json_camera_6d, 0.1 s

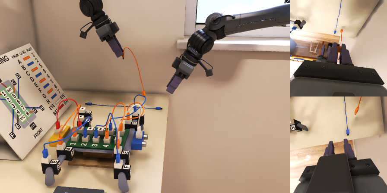R 100 -34 1093, -49 78 39, 12 -39 92, 31. L -102 -175 1131, 49 82 28, 12 -38 92, 13. Base. Camera 504, 0 -92 -38
{"right": {"position": [0.100, -0.034, 1.093], "rotation": [-0.861, -0.500, -0.097, 0.120, -0.385, 0.915], "gripper": 0.031}, "left": {"position": [-0.102, -0.175, 1.131], "rotation": [-0.861, 0.420, 0.286, 0.117, -0.384, 0.916], "gripper": 0.013}, "base": [0.000, 0.000, 0.000]}

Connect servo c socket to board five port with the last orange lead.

{"right": {"position": [0.100, -0.034, 1.093], "rotation": [-0.861, -0.500, -0.097, 0.120, -0.385, 0.915], "gripper": 0.031}, "left": {"position": [-0.078, -0.187, 1.123], "rotation": [-0.861, 0.421, 0.286, 0.117, -0.383, 0.916], "gripper": 0.000}, "base": [0.000, 0.000, 0.000]}
